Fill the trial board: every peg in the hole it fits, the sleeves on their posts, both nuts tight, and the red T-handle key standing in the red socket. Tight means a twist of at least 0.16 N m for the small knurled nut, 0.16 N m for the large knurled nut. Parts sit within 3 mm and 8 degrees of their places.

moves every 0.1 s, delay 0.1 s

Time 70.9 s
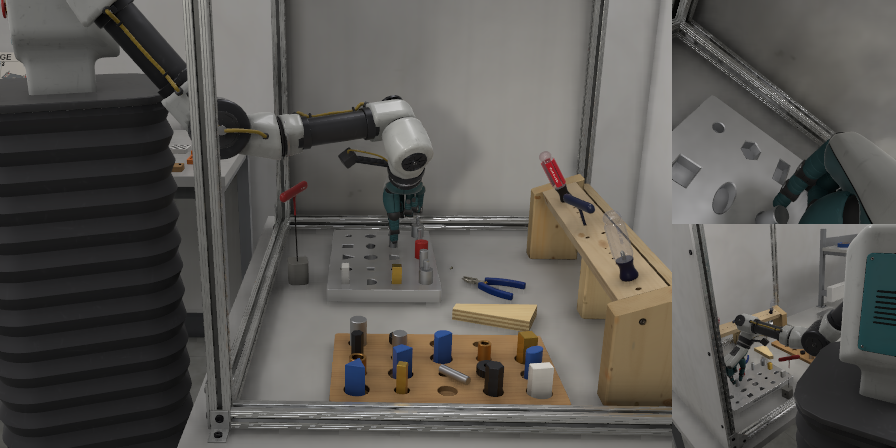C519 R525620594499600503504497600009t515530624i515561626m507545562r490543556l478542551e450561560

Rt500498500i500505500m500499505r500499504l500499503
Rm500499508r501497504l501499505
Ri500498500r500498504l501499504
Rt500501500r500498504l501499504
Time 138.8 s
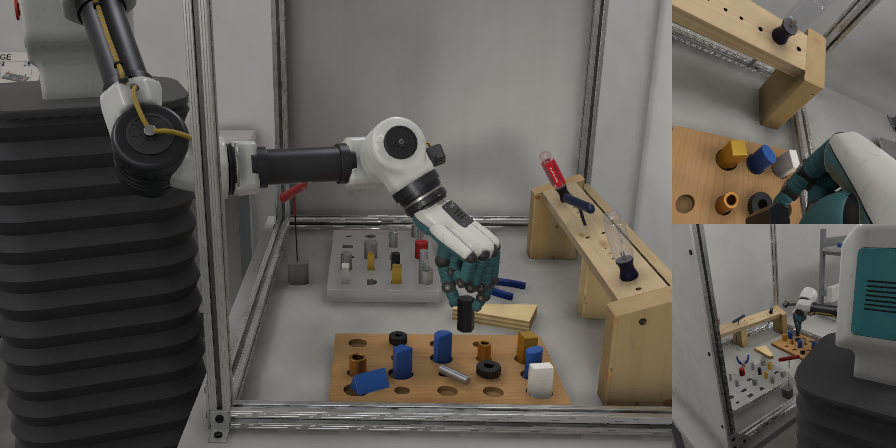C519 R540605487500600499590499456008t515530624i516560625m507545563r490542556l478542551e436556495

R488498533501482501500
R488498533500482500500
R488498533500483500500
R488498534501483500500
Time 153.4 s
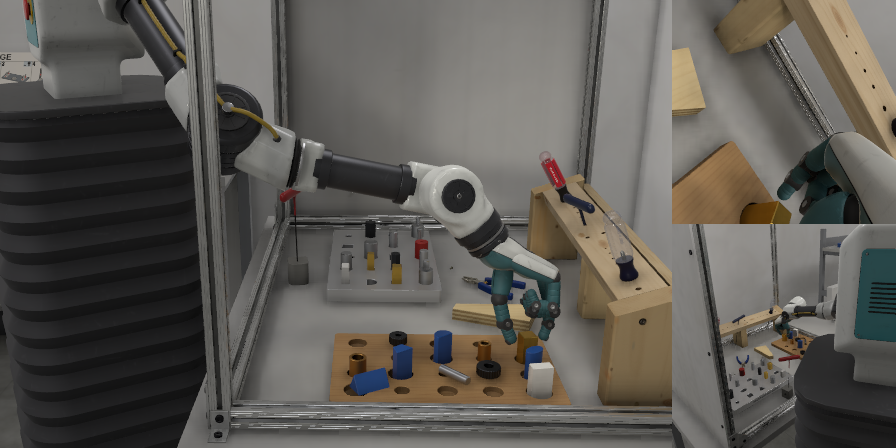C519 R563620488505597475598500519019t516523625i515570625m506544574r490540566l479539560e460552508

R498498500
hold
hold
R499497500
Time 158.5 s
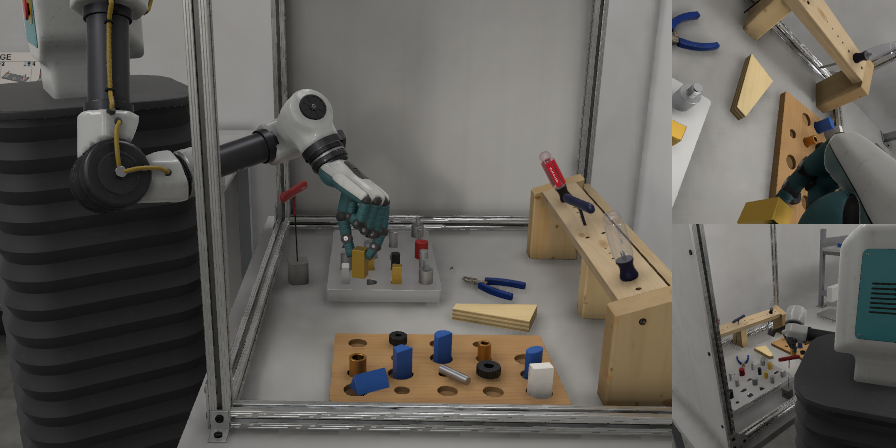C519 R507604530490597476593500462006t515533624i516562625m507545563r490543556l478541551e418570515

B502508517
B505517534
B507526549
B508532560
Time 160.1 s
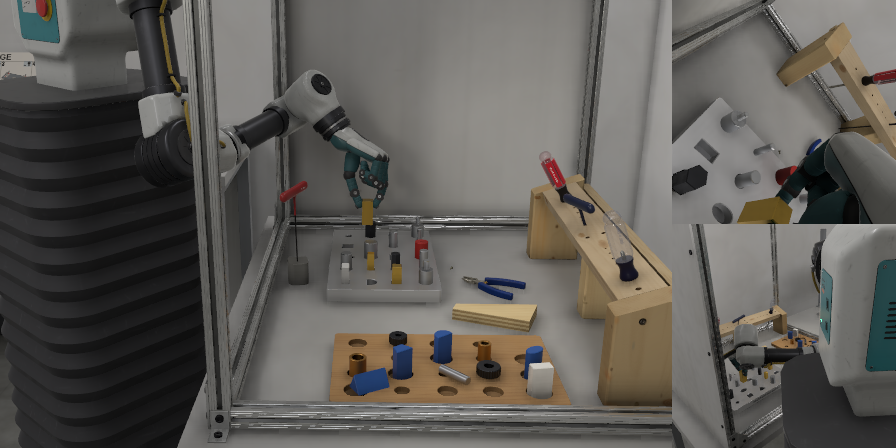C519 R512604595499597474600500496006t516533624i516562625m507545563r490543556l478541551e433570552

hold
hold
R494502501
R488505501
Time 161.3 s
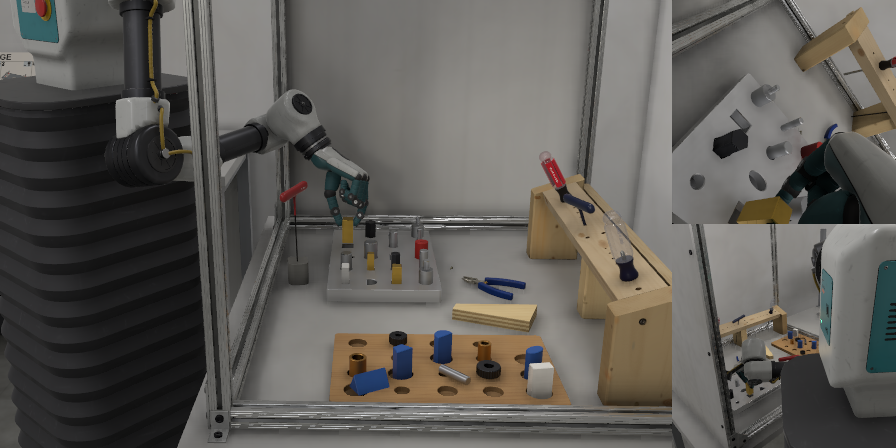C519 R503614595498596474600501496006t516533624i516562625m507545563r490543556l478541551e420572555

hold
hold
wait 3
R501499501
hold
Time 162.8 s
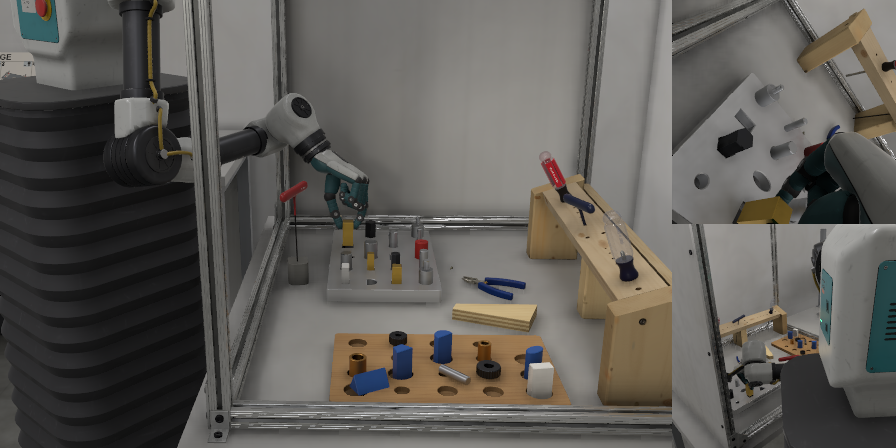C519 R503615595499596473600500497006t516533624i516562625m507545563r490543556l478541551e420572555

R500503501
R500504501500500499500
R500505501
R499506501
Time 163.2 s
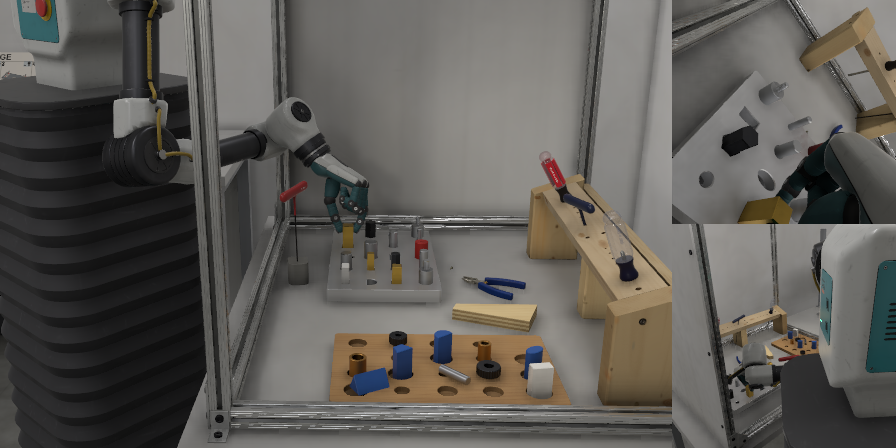C519 R503617595500596473600499497006t516533624i516562625m507545563r490543556l478541551e419572555

R499506501
R499504501
hold
hold
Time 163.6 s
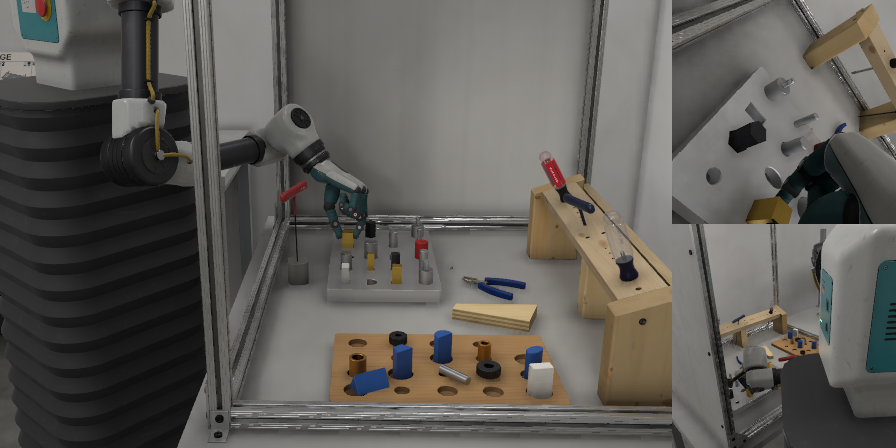C519 R503620595500596473600499497006t516533624i516563625m507545563r490543556l478541551e418572556

hold
R500499501t500508498i501491498
Rt500499500i500499500
Rt500498500i500502500
Rt500496500i500504500
Rt500493500i500506500m500500502r500499502l500499501
Rt500493500m500497504r500496504l500498505
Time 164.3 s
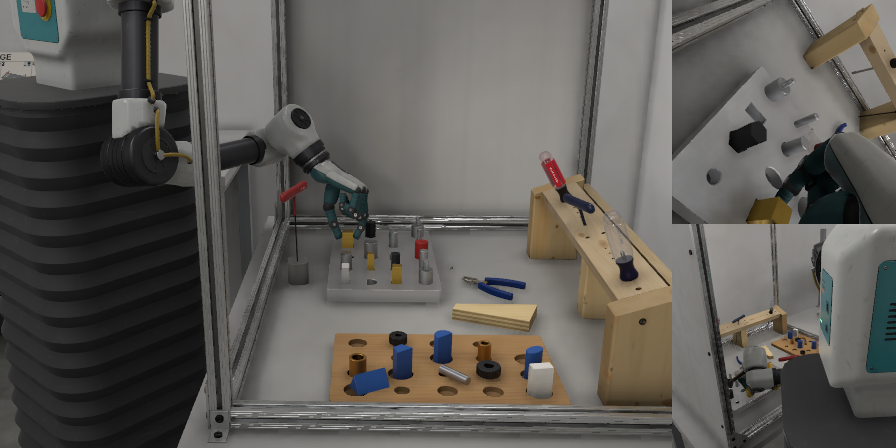C519 R503620595500596473600499497012t515529625i515567626m507545563r490543556l478541551e418572556

Rt500496500i500502500m500498507r500499505l500499504
Rm500498508r500499503l500499503
Rm500500506r500501505l501499504
Rm500501504l501499504
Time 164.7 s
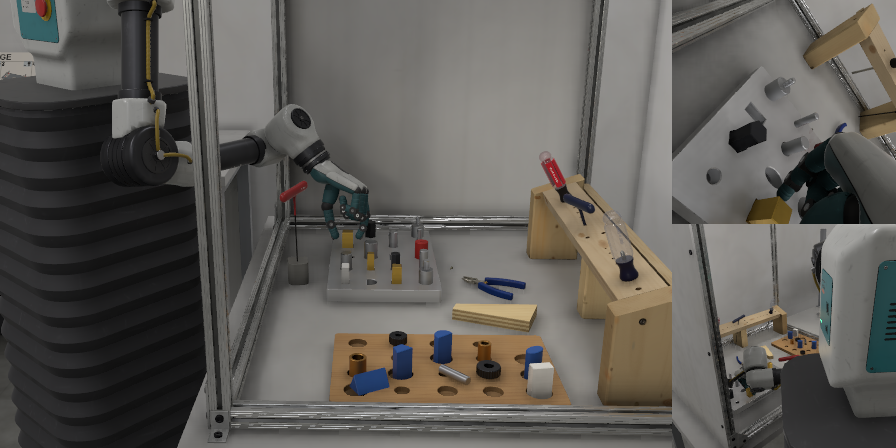C519 R503620595500596473600499497016t515524624i515569626m507542571r490541561l478539556e418572556

Rm500501502l501500504
Rr500500502
Rm500500501
R499495502t500497500i500503500r500499501
R499488501r500499501
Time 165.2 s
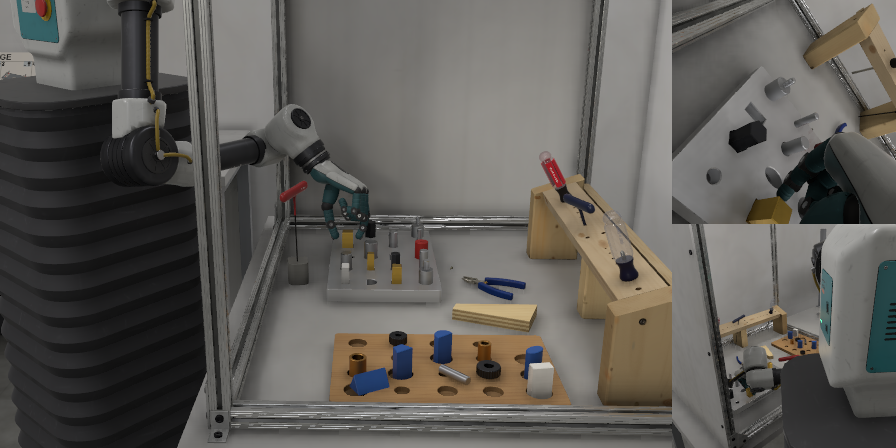C519 R503619595500596473600499497017t515524624i515569626m507543573r490541565l479539559e418572556

R502480501500499500500
R505473501
R513474501500496500500
R524483501500493501500
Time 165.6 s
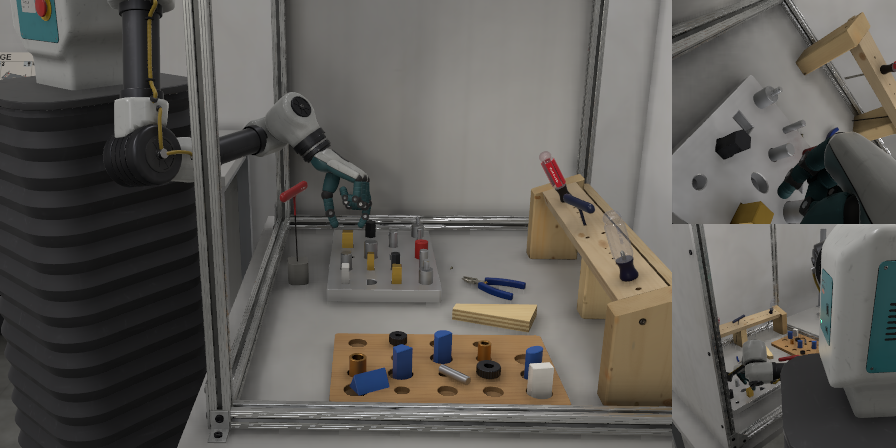C519 R504611595500596474600499499021t515522625i515572626m507543574r490540566l479539560e423571553

R536491501500490501500
R543496501501488500500
R548497501501486500500
R549498501501486500500
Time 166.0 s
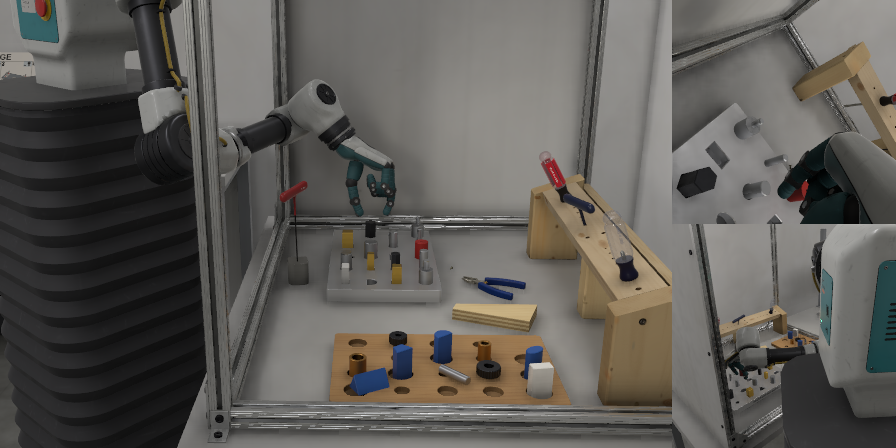C519 R520608595503597475599500514021t515522625i515572626m507543574r490540566l479539560e442564544

R551498501501485500500
R550498501501485500500
R549498501501485500500
R549498501501486500500
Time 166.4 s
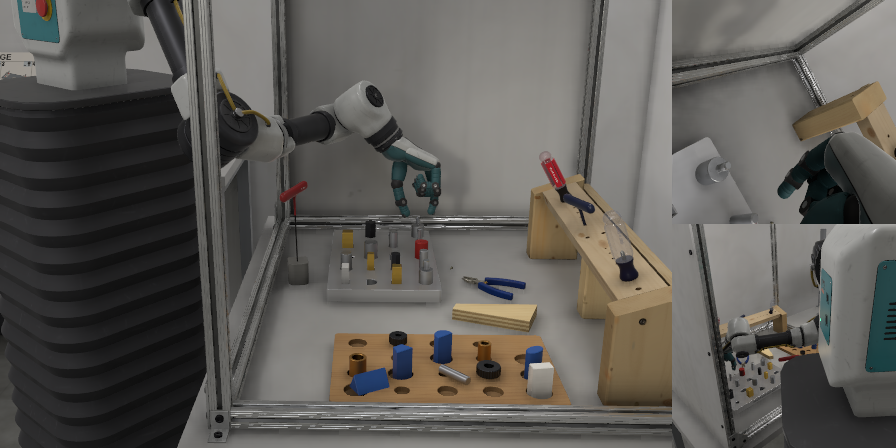C519 R542608595508597477594501535021t515522625i515572626m507543574r490540566l479539560e457557544

R545499501501487500500
R539499501501488499500
R530499501501491499500
R521498501501494500500
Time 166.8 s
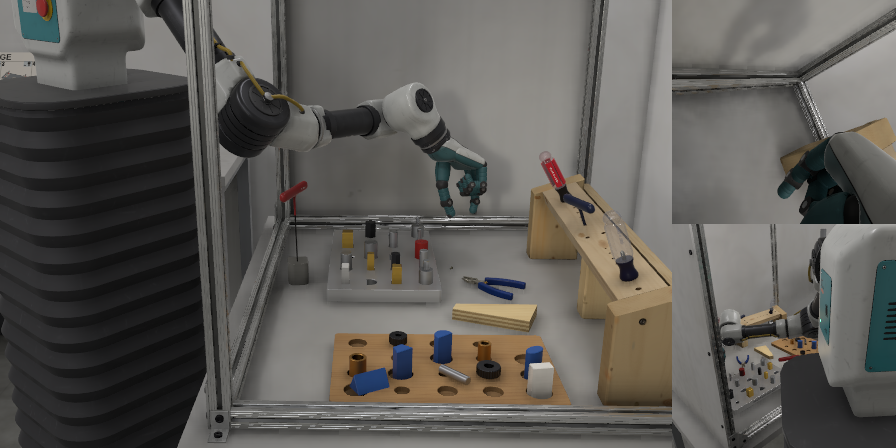C519 R560608595511597479586501551021t515522625i515572626m507543574r490540566l479539560e467555550

R512498501501496500500
hold
hold
hold
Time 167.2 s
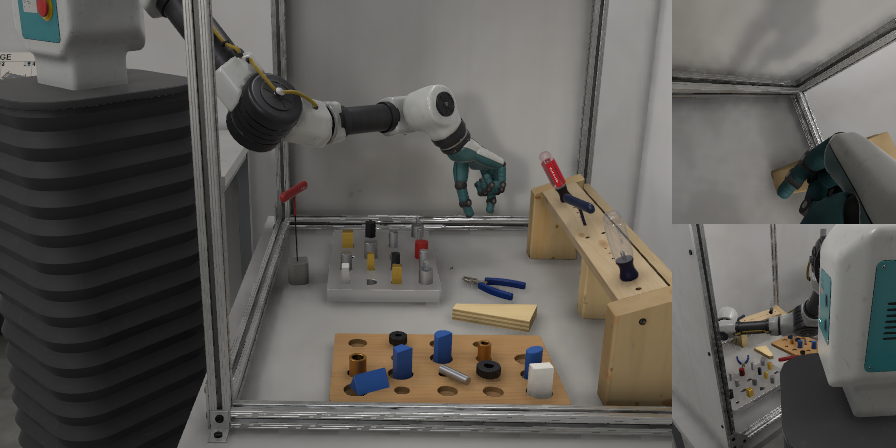C519 R565608595512597481583501555021t515522625i515572626m507543574r490540566l479539560e469554552

hold
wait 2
R498498500
hold
R499498500
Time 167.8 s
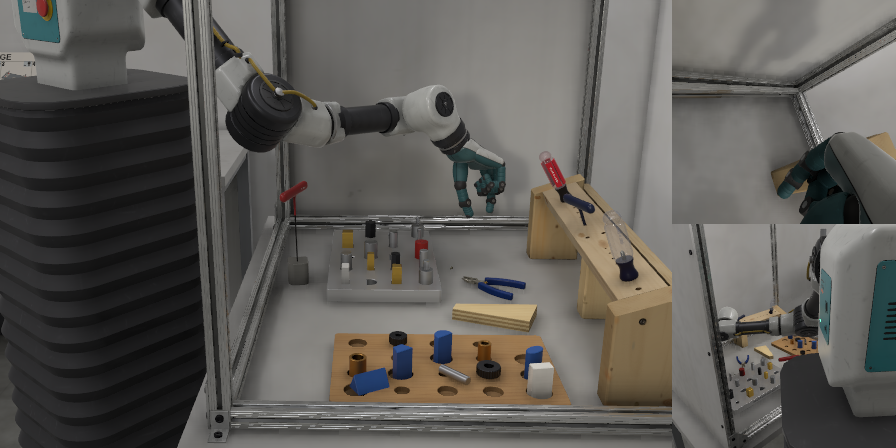C519 R565608595512597481583501555021t515522625i515572626m507543574r490540566l479539560e469554551

hold
hold
B499496493
B497489481
B495481468
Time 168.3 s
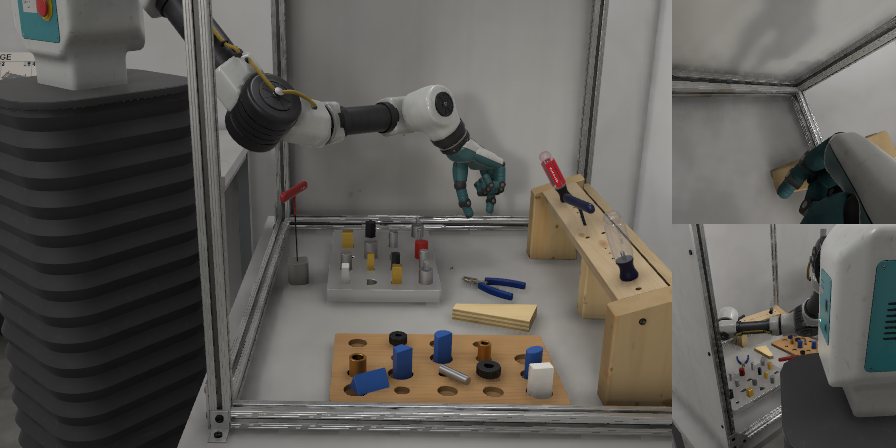C519 R565608592512597481584501554021t515522625i515572626m507543574r490540566l479539560e468554548

B493475457
B491469446
B489464439
B488462435
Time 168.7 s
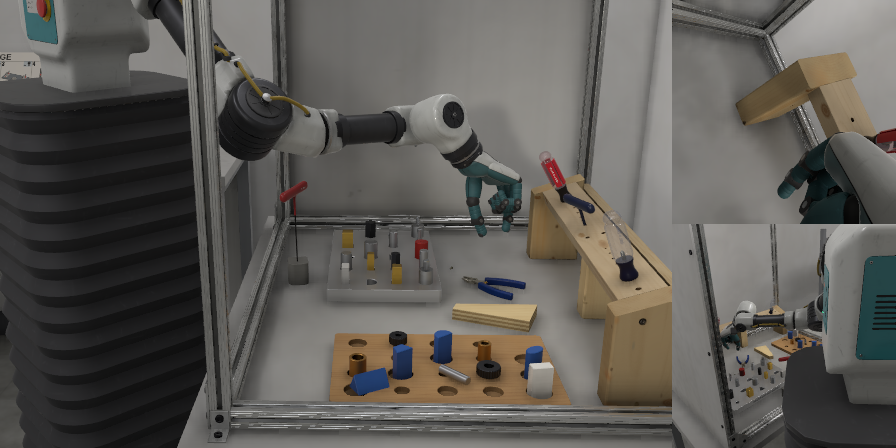C519 R566608556509597479591501542021t515522625i515572626m507543574r490540566l479539560e464554525

B488462434
B489463436
B490466440
B491470447
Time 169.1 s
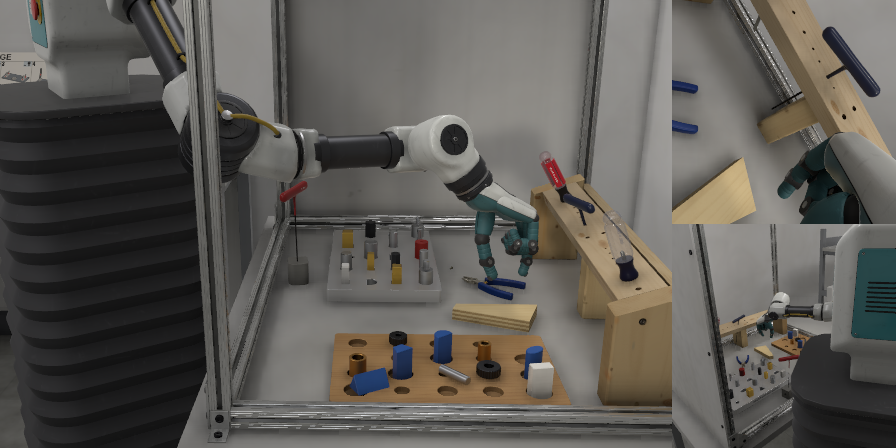C519 R559608508505598478597501524021t515522625i515572626m507543574r490540566l479539560e453554497

B493476458
B495483471
B498491484
R500498503499500500500
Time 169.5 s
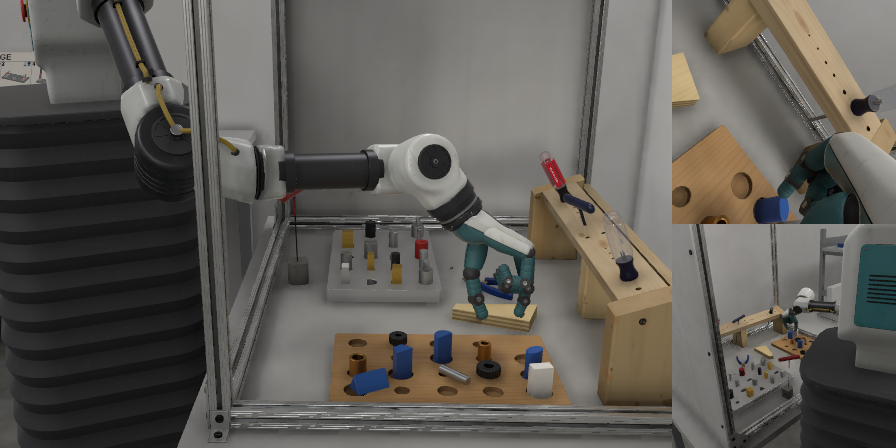C519 R551608481503598478599500513021t515522625i515572626m507543574r490540566l479539560e446554484

hold
hold
hold
hold
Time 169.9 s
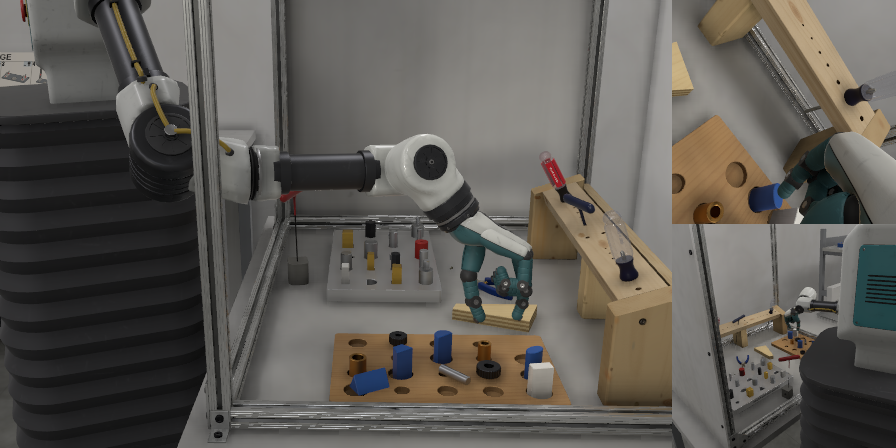C519 R551608481502597477599501512021t515522625i515572626m507543574r490540566l479539560e446554485

hold
hold
hold
R504499496t500499500i500501500
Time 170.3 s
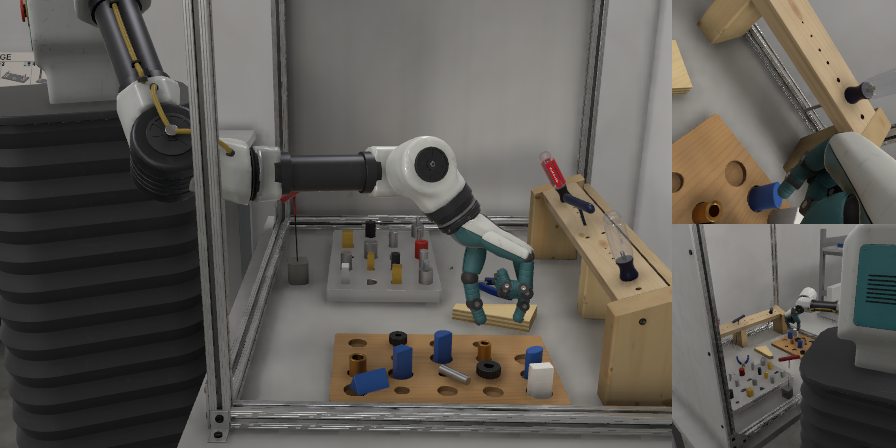C519 R551608480502597478599500512021t515522625i515572626m507543574r490540566l479539560e446554485

R509500488
R514502480
R518503476
R519503474
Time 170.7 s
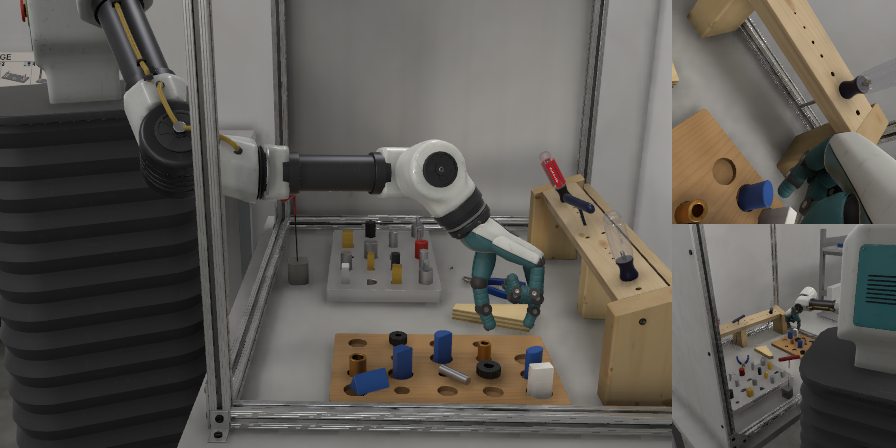C519 R555609474502597478599501513022t515521625i515573626m507543574r490540566l479539560e452553487

R516503476
R510506485
R504509495
R500506500
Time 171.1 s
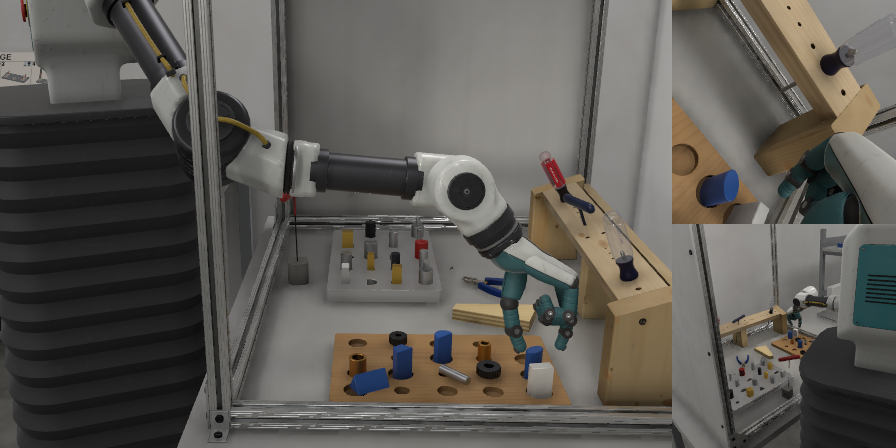C519 R562612466502597478599501513022t515521625i515573626m507543574r490540566l479539560e460551491

hold
hold
hold
hold
hold
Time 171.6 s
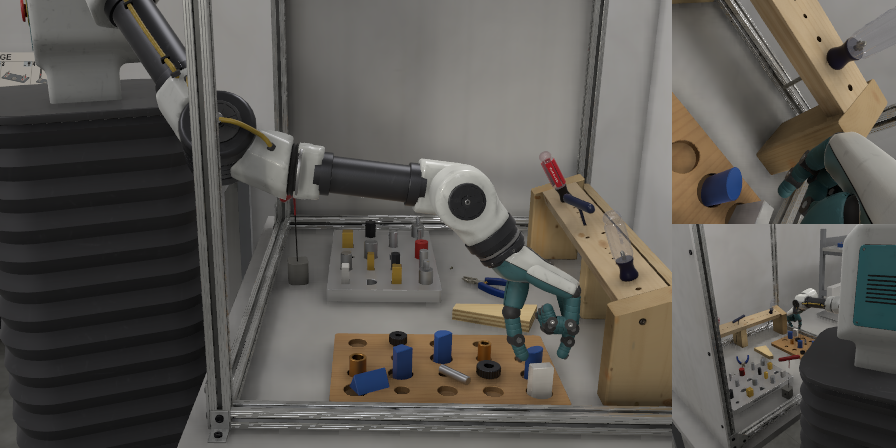C519 R562614465502597477599501512022t515521625i515573626m507543574r490540566l479539560e460551492

hold
R498497501
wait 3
R499503501500499499500
R499507501
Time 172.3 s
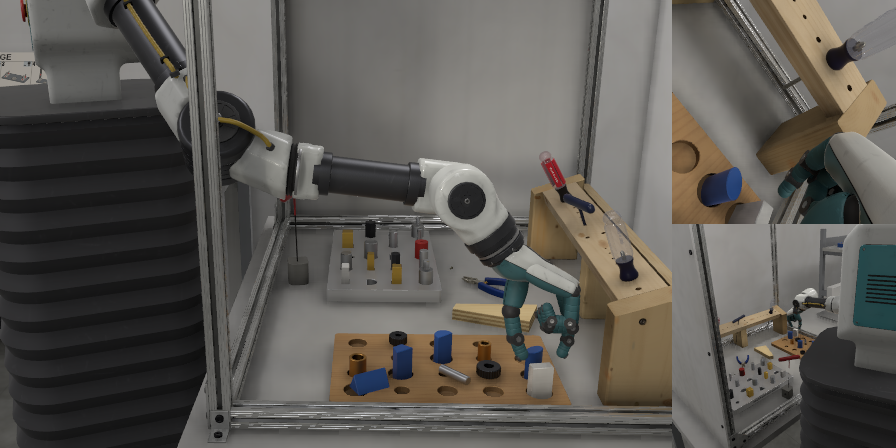C519 R562613465503597477599500513022t515521625i515573626m507543574r490540566l479539560e460551492

R499509502
R499508501
R499508501
R499506501
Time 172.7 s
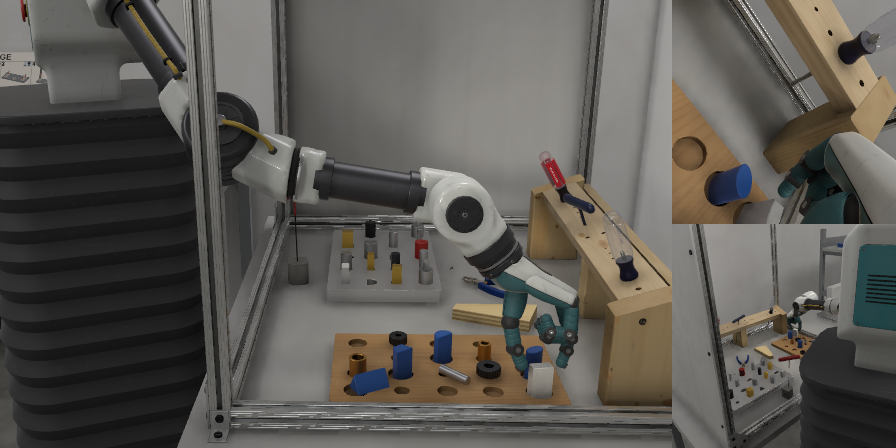C519 R562618465503597478599500513022t515521625i515573626m507543574r490540566l479539560e462552494

R499503501
hold
hold
hold
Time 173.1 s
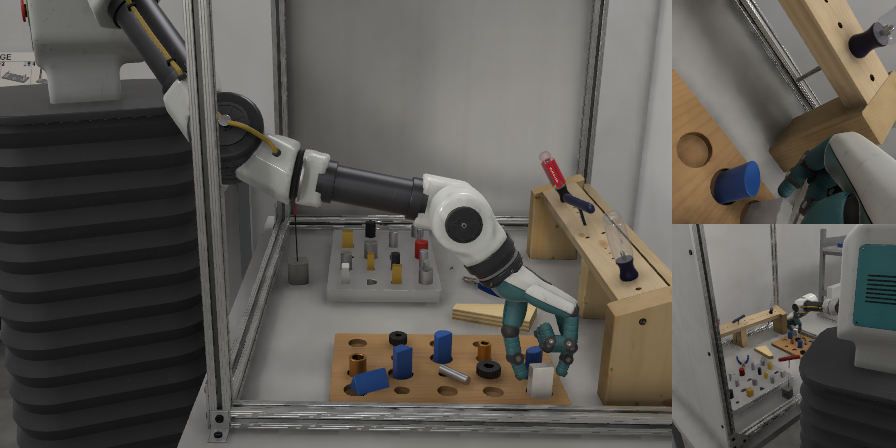C519 R562620465503597478599500513022t515521625i515573626m507543574r490540566l479539560e462552495

Rt500506500i500494500
hold
Ri500494500
Rt500505500i500493500
Rt500504500i500494500
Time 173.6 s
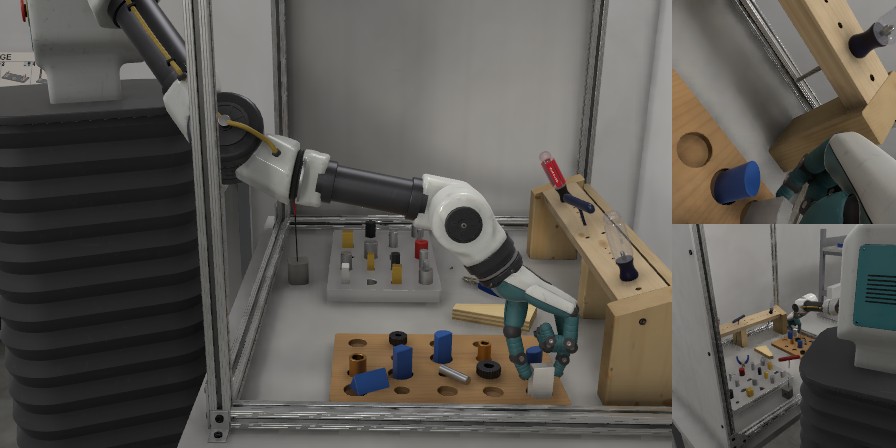C519 R562620465503597478599500513014t515527625i515567626m507543574r490540566l479539560e462552495

Rt500501499i500497499
Rt501506498i501493497r500500499l500500499
Rt501512497i502488496m500500497r500500497l500500497
Rt501516496i502486496
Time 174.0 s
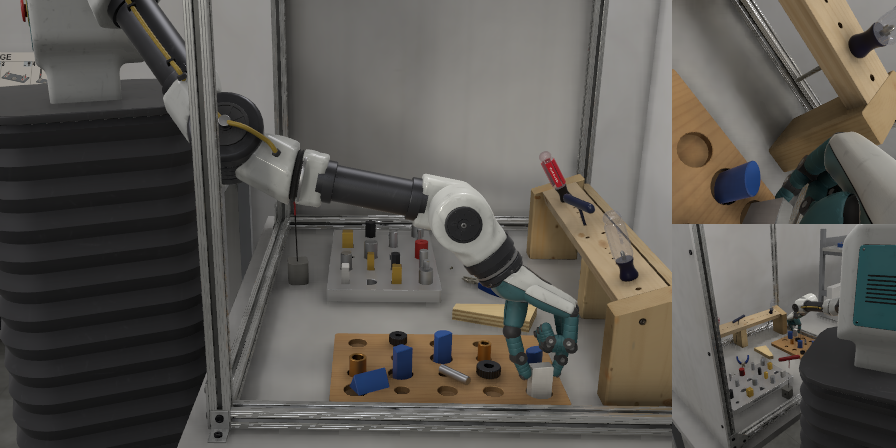C519 R562620465503597478599500513012t515527624i516564625m507543573r490540565l479539559e462552495

Rm500500497r500500497
Rm500500497r500500497l501501498
Rm500500497l501501498
Rm500500497r500500497l501501498
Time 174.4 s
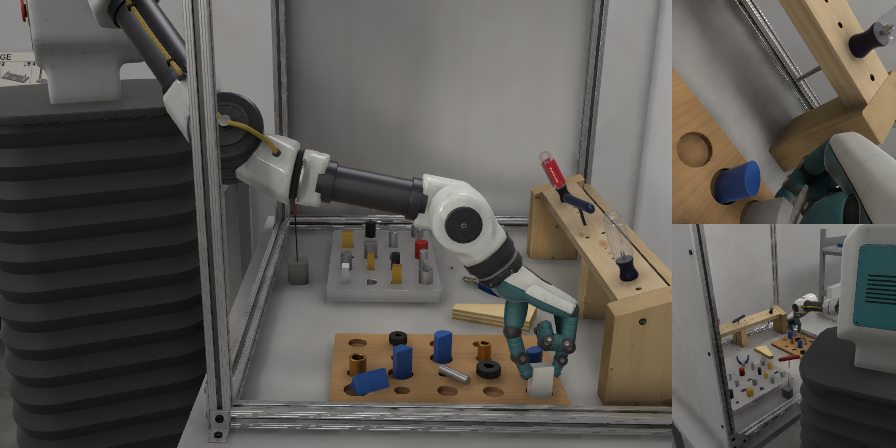C519 R562620465503597478599500513011t515528624i516565625m507543569r490540561l479540555e462552495

Rm500500497r500500497l500500498
hold
R499494501m500500497r500501497l500500498
R499487501
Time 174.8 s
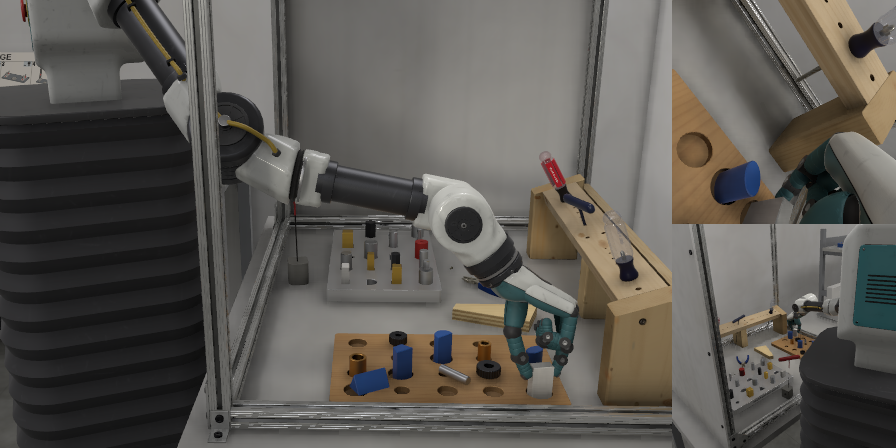C519 R562619465503597478599500513011t515528624i516565625m507543566r490540558l479540553e462552495

R498478501
R498471501m500501498r499501499l500501499
R498470506500498500500
R497473516500495500500
